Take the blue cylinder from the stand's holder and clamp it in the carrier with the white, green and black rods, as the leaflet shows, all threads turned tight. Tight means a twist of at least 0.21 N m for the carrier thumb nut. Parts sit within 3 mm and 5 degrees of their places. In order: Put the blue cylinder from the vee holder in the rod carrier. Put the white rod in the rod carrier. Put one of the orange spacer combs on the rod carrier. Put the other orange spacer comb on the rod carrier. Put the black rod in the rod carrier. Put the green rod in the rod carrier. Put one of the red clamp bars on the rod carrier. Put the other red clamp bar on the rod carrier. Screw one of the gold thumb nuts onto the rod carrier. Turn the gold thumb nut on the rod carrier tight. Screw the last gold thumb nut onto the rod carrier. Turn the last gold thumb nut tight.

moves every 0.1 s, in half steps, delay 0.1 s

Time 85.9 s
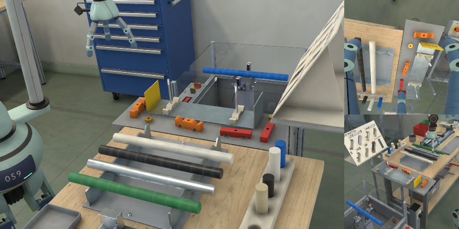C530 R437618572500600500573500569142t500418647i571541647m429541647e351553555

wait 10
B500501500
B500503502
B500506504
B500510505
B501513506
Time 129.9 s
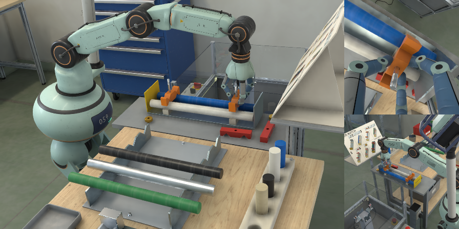C530 R539679568494600504590507456028t500474647i517510646m482510645e464610602

R500510500t500503499i500498500m500499500
Rt500499500i501501500m499501500
Rt500497500i503502500m497501500
Rt500495500i505502500m495502500
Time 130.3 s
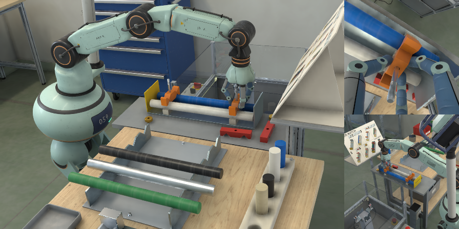C530 R539681568494600504590507456029t500473647i517510646m482511645e464610602

hold
Rt500499500
Ri503502501m498501501
Ri503502501m498502501
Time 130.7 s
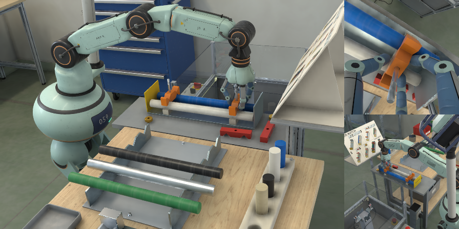C530 R539681568494600504590507456039t500470647i523513646m477513646e464610602

Rm498502501
Rt500501500i502501500m498502501
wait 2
R500478500
R498452500t500495500i505503500m495503500
R494426499499498496500t500492500i507504500m493504500
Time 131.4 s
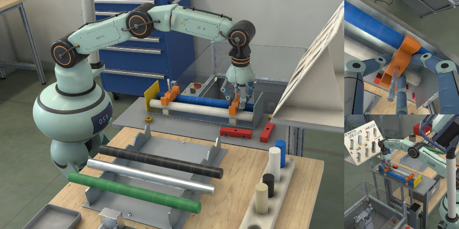C530 R539680568494600504590507456042t500471647i525514647m475515647e464609602

R488412492496494493500
R470402474496482493500
R451412453496468493500
R432432431497456495500
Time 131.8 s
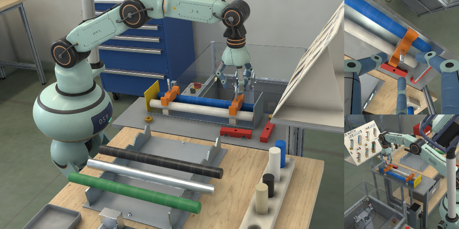C530 R536662566498600502592503462057t500463647i532518647m469518647e459599602

R417456419500448498500
R410476411500442500500
R409492409498442500500
R407500409498440500500
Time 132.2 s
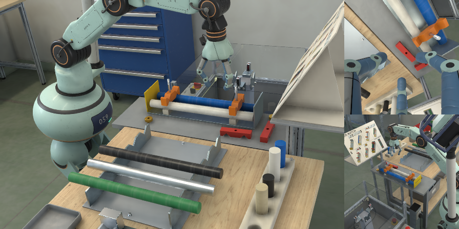C530 R517651546501600501600499504058t500463647i532518647m468519647e444585595

R410500411498440500500
R409500409498440502500
R409500409498440502500
R411502408498442500500
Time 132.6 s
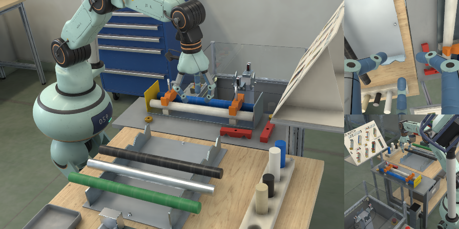C530 R500651529501600501591499542058t500463647i532518647m468519647e437583590

R412506410498442500500
R410518413498442502500
R415534416498444502500
R432554431498454500500
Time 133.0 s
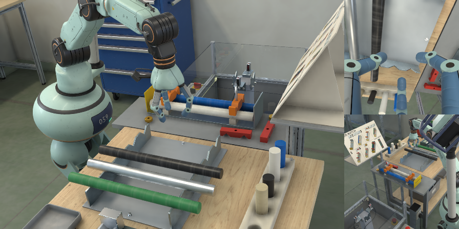C530 R480653510500600501565499576058t500463647i532518647m468519647e430586580

R453570451498468500500
R474566475498484500500
R492550491498494500500
R500526500
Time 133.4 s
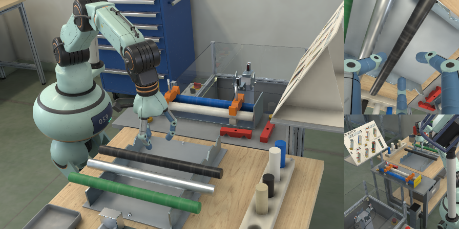C530 R469666498500600501544499590058t500463647i532518647m468519647e427591573

R500508500
hold
hold
R502516500
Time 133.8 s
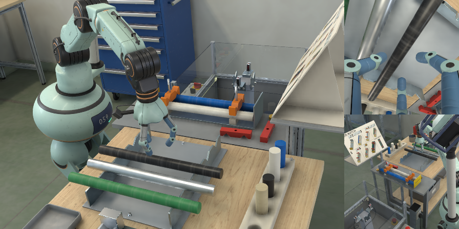C530 R469669498500600500543500590058t500463647i532518647m468519647e427592573

R502534502
R502548502
R500550500500500502500
R500544500
